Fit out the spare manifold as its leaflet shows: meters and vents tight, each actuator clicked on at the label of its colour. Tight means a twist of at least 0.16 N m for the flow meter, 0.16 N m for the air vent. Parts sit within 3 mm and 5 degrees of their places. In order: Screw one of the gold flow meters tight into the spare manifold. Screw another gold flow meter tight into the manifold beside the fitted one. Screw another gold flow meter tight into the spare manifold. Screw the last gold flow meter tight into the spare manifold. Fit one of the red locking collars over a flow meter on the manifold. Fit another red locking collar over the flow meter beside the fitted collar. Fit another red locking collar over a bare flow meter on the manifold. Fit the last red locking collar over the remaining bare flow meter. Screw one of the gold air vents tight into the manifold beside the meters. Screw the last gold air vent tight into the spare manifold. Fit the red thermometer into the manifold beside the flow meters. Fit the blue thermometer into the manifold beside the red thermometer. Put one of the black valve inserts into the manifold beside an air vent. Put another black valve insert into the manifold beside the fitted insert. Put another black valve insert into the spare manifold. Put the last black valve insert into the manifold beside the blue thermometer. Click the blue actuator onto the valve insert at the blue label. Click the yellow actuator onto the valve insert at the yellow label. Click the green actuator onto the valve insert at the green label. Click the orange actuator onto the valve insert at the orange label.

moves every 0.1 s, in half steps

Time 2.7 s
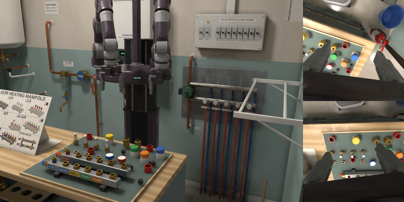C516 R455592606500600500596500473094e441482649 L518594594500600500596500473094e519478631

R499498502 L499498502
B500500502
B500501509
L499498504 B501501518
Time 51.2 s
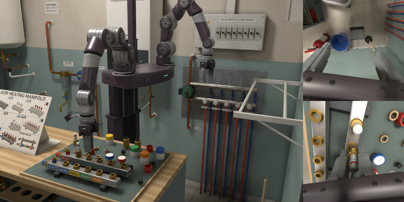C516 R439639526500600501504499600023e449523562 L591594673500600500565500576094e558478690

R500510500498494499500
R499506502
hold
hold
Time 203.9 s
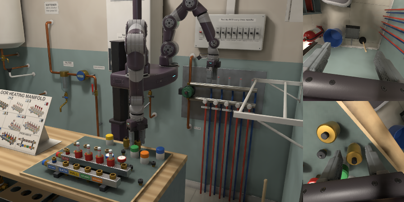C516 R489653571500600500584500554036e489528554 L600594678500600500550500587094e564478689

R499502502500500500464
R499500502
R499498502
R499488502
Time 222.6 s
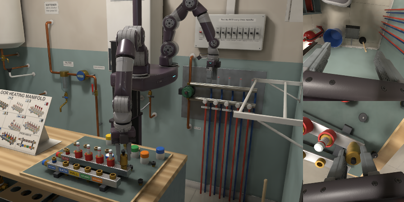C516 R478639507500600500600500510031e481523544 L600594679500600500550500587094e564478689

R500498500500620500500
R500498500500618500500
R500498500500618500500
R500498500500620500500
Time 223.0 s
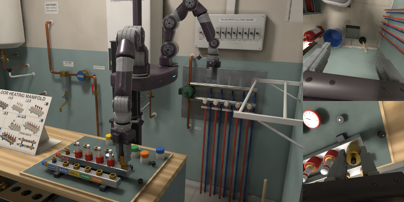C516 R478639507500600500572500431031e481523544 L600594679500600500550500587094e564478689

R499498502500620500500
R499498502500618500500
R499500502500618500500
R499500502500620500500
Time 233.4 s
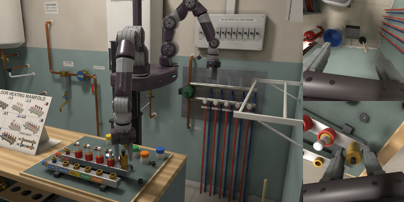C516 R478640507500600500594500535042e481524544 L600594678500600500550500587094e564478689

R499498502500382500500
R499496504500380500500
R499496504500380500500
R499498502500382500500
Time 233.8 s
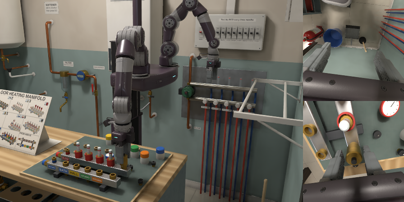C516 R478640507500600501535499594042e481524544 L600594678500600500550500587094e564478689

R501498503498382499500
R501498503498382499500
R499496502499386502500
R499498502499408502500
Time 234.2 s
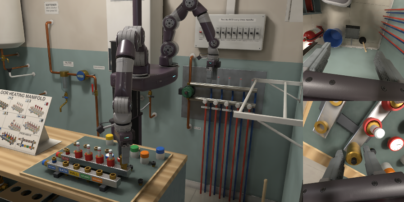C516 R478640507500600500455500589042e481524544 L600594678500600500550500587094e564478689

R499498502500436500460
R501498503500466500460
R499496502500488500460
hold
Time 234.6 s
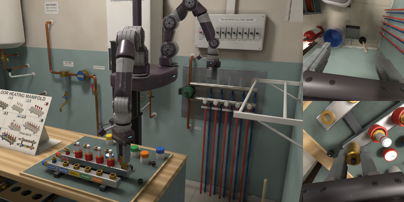C516 R478640507500600501436499577030e482524544 L600594678500600500550500587094e564478689

R500496500498506499500
R502496501498528499500
R502496501498554499500
R500496500498582499500
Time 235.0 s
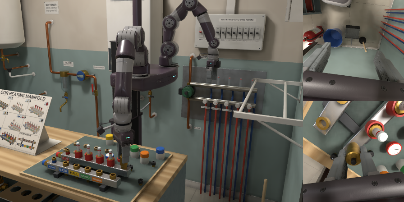C516 R478640507500600500458500591030e481524544 L600594678500600500550500587094e564478689

R499496502498602499500
R499496502498610499500
R500496500498612499500
R500496500500612500500
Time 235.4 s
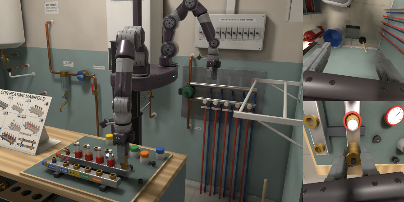C516 R478640507500600500536499593030e481524544 L600594678500600500550500587094e564478689

R500498500499610502500
R500498500499610502500
R500498500499612502500
R500498500499612502500
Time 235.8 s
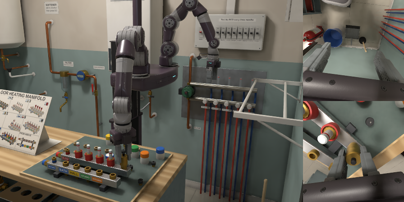C516 R478640507500600500592500539030e481524544 L600594679500600500550500587094e564478689

R500498500499610502500
R500498500500610500500
R500498500500612500500
R500498500499610502500
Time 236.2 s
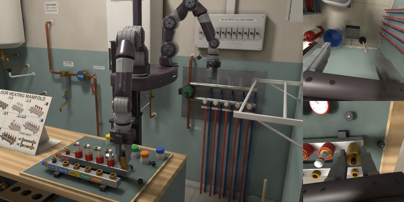C516 R478640507500600500592500461030e481524544 L600594679500600500550500587094e564478689

R498498499500610500500
R498498499500612500500
R498498499500612500500
R498498499500612500500
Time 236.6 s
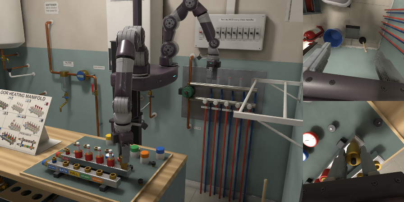C516 R478640507500600500537500407030e481524544 L600594679500600500550500587094e564478689

R498498499500610500500
R498498499500612500500
R500498500500610500500
R500496500498592499500
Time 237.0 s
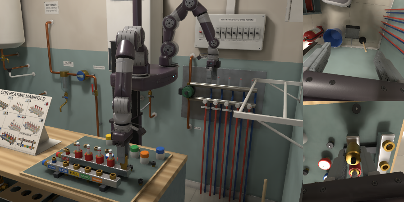C516 R478640507500600500463500407032e481524544 L600594679500600500550500587094e564478689

R500496500500566500500
R500496500500536500500
R500498500500514500500
hold
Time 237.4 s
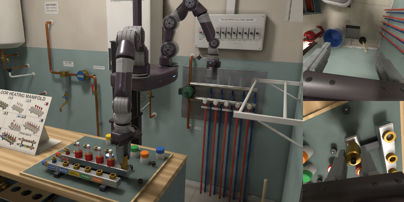C516 R478640507500600500444500417031e481524544 L600594679500600500550500587094e564478689

hold
R500498500500504500514
hold
R499498502
hold
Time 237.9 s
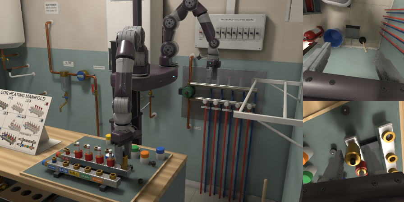C516 R478640507500600500443500418045e481524544 L600594678500600500550500587094e564478689

R499490504
R499480504
R500464504
R500448504500498500500
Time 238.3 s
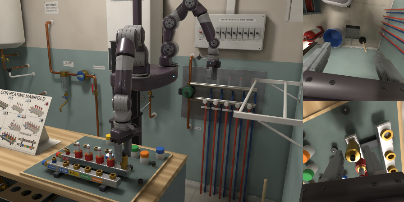C516 R478637507500600500443500418045e481521545 L600594678500600500550500587094e564478689

R501444515500488500504
R499454538500472500500
R498470570500450500500
R496484603500428500500
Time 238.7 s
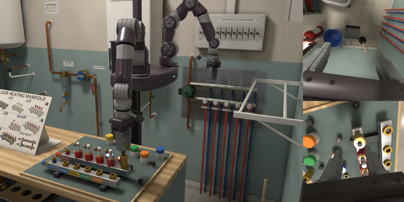C516 R478628514500600499460499408049e481511551 L600594678500600500550500587094e564478689

R494494626502412501500
R490502635502404501500
R490512635502402501504
R490520635502402501500
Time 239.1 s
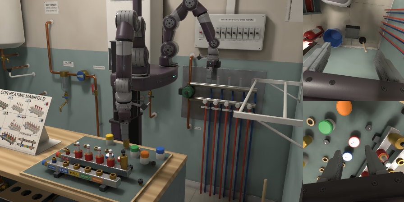C516 R476628540500600499525499403052e479504560 L600594679500600500550500587094e564478689

R492528636502402501500e475508516
R492534636503404499497e467524507
R493536623502412501500e464538504
R498536604502426501500
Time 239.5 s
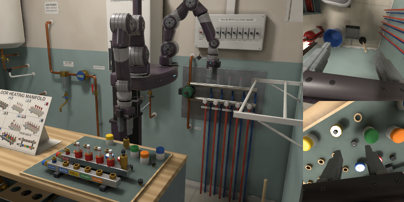C516 R475635567501600499581499441050e473508562 L600594679500600500550500587094e564478689

R497532576501446503500
R497526548501466503500
R499518525502482501500
R500512513500492500500
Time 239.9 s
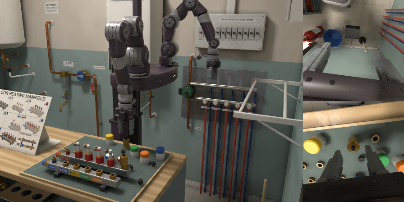C516 R474641578500600500594500466050e468516562 L600594679500600500550500587094e564478689

R499506504
R499502502
hold
hold
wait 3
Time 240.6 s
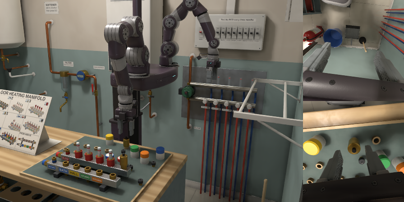C516 R474642579500600500594500467050e468517562 L600594679500600500550500587094e564478689

R500500500
hold
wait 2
R502514501
R503530499
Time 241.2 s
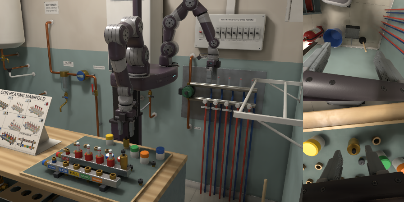C516 R475644579500600500594500467050e468518561 L600594679500600500550500587094e564478689

R501542498
R499544497500500500500
R500536500
R500522500500500500460
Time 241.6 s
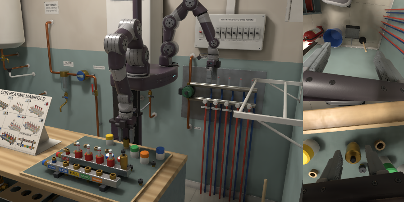C516 R475652578500600500594500467050e467528559 L600594679500600500550500587094e564478689

R499510502500500500460
R499502502500500500460
hold
hold
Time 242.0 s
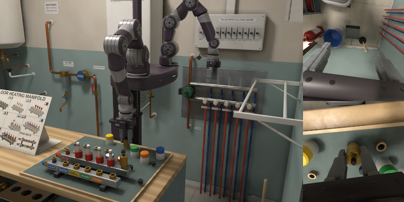C516 R474653578500600500594500467031e467529558 L600594679500600500550500587094e564478689

R500498500500500500469
R500496500
R500486500
R501472498500498500500
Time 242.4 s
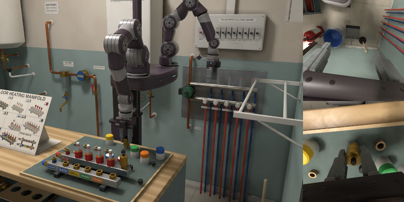C516 R474651578500600500594500467031e467528558 L600594679500600500550500587094e564478689

R500452489500492500500
R498436471498482499500
R496428441500462500500
R492428412500442500500
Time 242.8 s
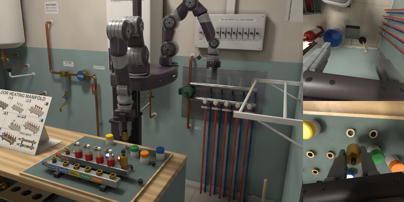C516 R474638569500600500599500486031e471514561 L600594679500600500550500587094e564478689

R491434388500428500500
R490444377500420500500e519448488 Le498500499
R493454369500416500500e516468470 Le498500499
R494466368500416500500
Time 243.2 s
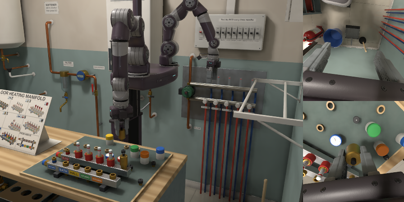C516 R472628544500600501590500543031e475502559 L600594679500600500550500587094e564478689

R493476365498414499500
R489480364498414499500
R489484364498414499500
R490490366497414501500
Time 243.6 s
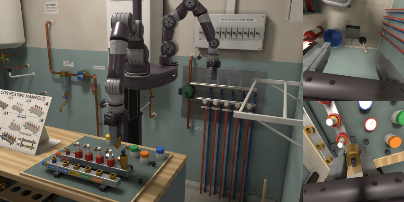C516 R470624515500600502549499587031e476506551 L600594679500600500550500587094e564478689

R494502372496414500500
R496516379496416499500
R496532401498432499500
R497542428497450501500
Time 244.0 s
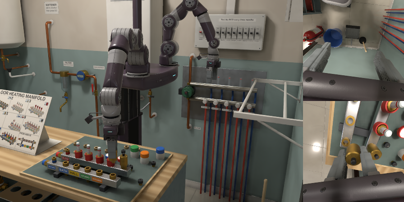C516 R469629491500600502496498600031e477521542 L600594678500600500550500587094e564478689

R498542461496472500500
R499534485
R499524497
R499514502498500499500
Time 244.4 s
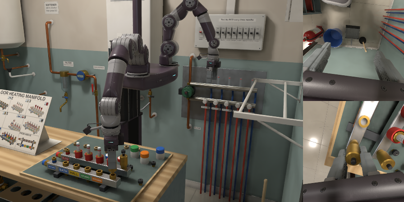C516 R469636487500600500488500599031e477531539 L600594679500600500550500587094e564478689

hold
hold
hold
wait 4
R500496504
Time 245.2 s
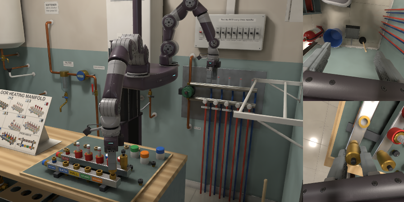C516 R469637488500600500488500599031e477532538 L600594678500600500550500587094e564478689

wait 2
R499496504
hold
R499498504
R499502502
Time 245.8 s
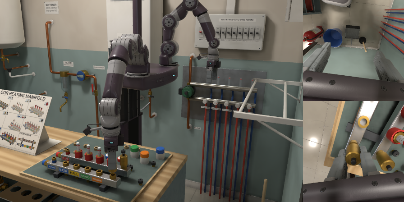C516 R469636488500600500488500599031e477532539 L600594678500600500550500587094e564478689

R499506502
R499506502
R501506503
R501504503
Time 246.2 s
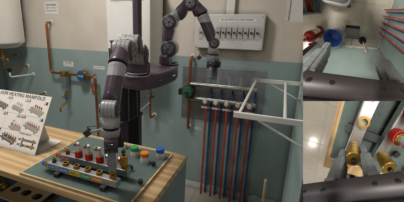C516 R469638488500600500488500599031e476533538 L600594678500600500550500587094e564478689

hold
hold
R499496502
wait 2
R499496502500528500500
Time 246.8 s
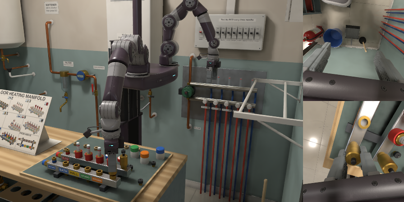C516 R469639488500600500488500599031e477534538 L600594678500600500550500587094e564478689

R499496502500558500500
R499496502500588500500
R501496503500606500500
R502498501500614500500
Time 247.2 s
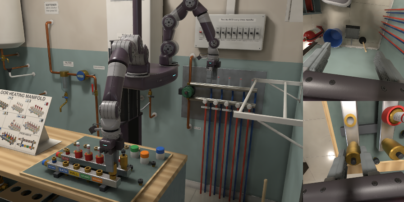C516 R469639488500600500544500590031e477534538 L600594678500600500550500587094e564478689

R502498501500616500500
R502498501500616500500
R502498501500616500500
R502498501500616500500
